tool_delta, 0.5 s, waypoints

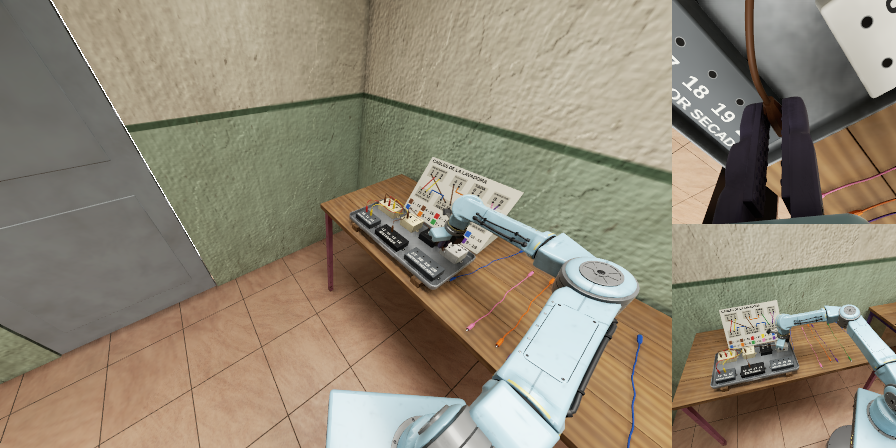R 410 608 599, -3 99 14, 99 0 16, 9. Base. Camera 739, 0 65 76, 100 0 0

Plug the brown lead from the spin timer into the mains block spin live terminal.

R567446486480559532491 B500500500
